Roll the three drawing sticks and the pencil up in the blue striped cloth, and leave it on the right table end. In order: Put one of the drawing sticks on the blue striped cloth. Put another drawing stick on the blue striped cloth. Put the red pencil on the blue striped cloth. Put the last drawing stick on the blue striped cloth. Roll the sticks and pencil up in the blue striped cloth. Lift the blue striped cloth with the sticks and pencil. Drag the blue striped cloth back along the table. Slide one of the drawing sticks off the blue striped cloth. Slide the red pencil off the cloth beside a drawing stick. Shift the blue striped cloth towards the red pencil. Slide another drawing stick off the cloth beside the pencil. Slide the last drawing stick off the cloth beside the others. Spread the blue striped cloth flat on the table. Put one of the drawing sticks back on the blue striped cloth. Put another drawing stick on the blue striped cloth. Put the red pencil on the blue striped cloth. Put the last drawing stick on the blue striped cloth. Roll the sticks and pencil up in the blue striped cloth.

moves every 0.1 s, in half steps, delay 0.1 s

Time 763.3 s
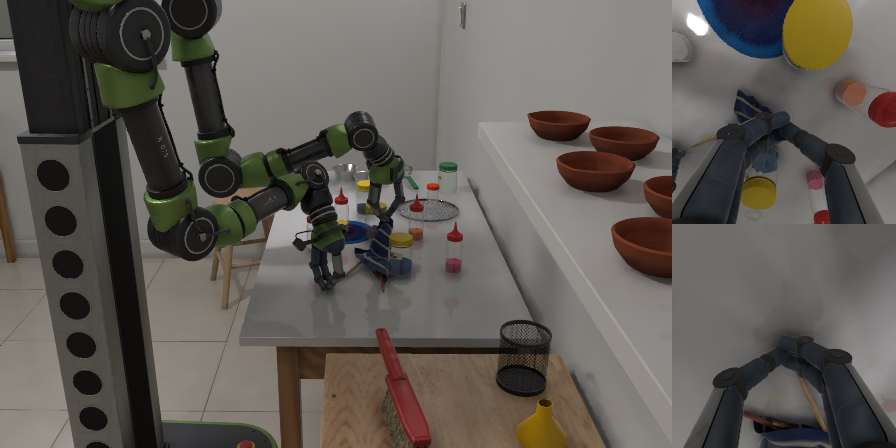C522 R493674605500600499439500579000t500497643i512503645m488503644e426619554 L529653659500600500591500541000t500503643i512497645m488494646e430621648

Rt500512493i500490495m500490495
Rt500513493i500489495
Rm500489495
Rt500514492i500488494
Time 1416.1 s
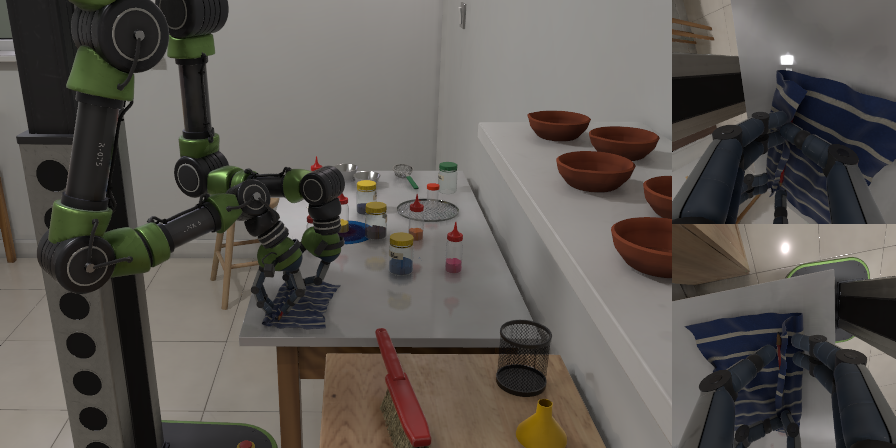C522 R467669571493600500401493512017t500482646i512516647m488517647e388616517 L474671601444583500582556489000t500504642i512495644m488495644e418621649

R501502492501500492500 L500502500500500503500
R504502492501500492500 L500502500
R506502492499500493500 L501500502500500503500
R509502492499500493500 L503498500
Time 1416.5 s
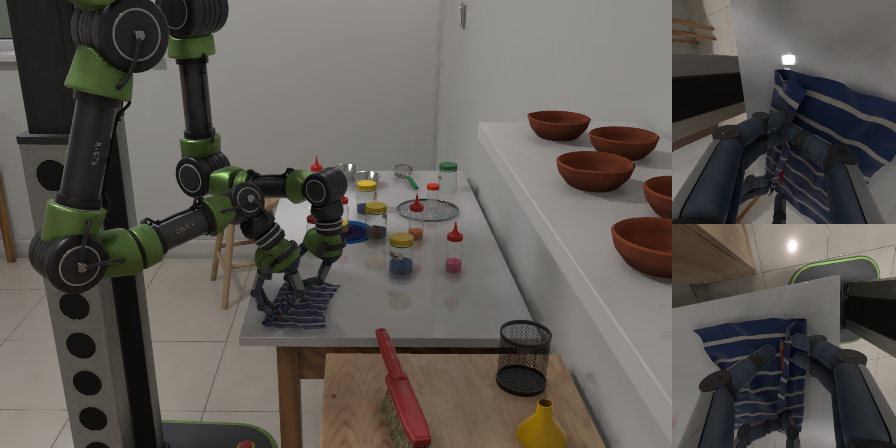C522 R467670570498600500401498512017t500482646i512516647m488517647e386615515 L474671601442582500581557488000t500504642i512495644m488495644e419621649

R512502495 L503498500
R512502495 L502500499500500503500
R512500498500500497500 L502500499
R512500498
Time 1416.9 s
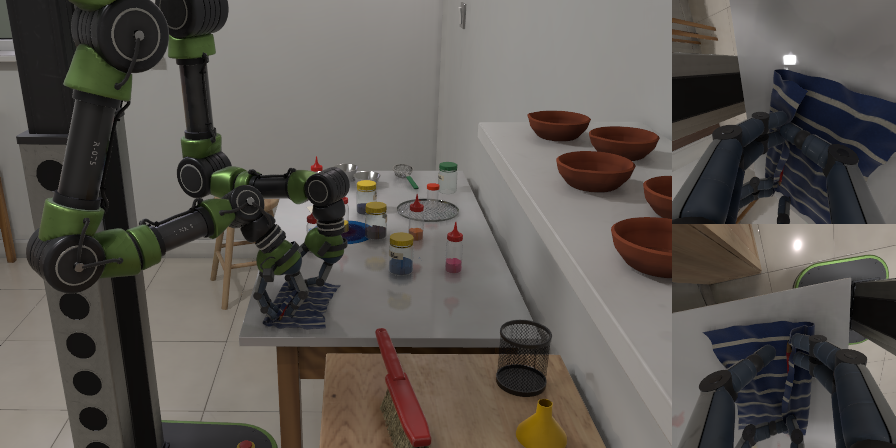C522 R469670568501600500401501512017t500482646i512516647m488517647e385615515 L475671601441581500581558488000t500504642i512495644m488495644e420621648

R512500498
R512502498 L500500500
R510500500 L503500500500500503500
R509500498
